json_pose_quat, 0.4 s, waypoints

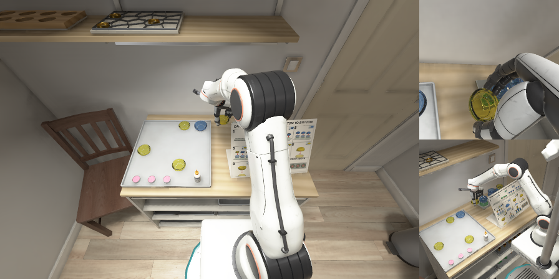R 735 76 149, 0 0 -100, 75 -66 0, 69, tips 21 21 177, 34 111 178, 9 111 178, -15 60 79, -31 60 72. Base. Head 0 50. Camera 19 157 828, 64 0 -77, 0 -100 0
{"arm": {"position": [0.735, 0.076, 0.149], "rotation": [0.002, -0.912, -0.411, -0.001], "gripper": 0.069, "thumb": [0.021, 0.021, 0.177], "index": [0.034, 0.111, 0.178], "middle": [0.009, 0.111, 0.178], "ring": [-0.015, 0.060, 0.079], "little": [-0.031, 0.060, 0.072]}, "base": [0.000, 0.000, 0.000], "head": [-0.001, 0.881]}

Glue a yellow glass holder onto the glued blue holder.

{"arm": {"position": [0.774, -0.016, 0.155], "rotation": [-0.003, -0.908, -0.418, -0.002], "gripper": 0.054, "thumb": [0.022, 0.034, 0.176], "index": [0.033, 0.105, 0.178], "middle": [0.009, 0.106, 0.177], "ring": [-0.015, 0.061, 0.079]}}
